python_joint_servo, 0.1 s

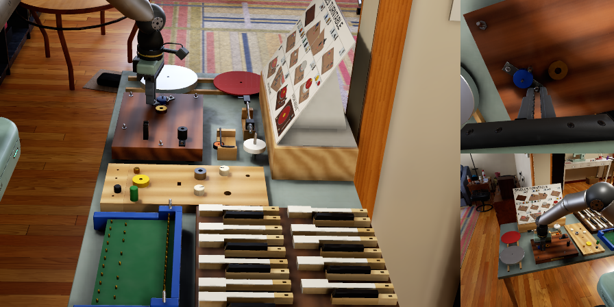R joints -61 47 -21 90 21 47 43, 430 422 825, -1 0 -100, -18 -98 0, 9. Torso joints 485. Base. Camera 542 -1275 1673, 5 86 -51, 100 -4 5
arm.servo_j([-1.069, 0.817, -0.361, 1.576, 0.366, 0.822, 0.745])
arm.gripper.move(0.009)
torso.move(0.485)
base.move(0.000, 0.000, 0.000)

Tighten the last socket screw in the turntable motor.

arm.servo_j([-0.980, 0.793, -0.236, 1.585, 0.236, 0.798, 0.333])
arm.gripper.move(0.022)
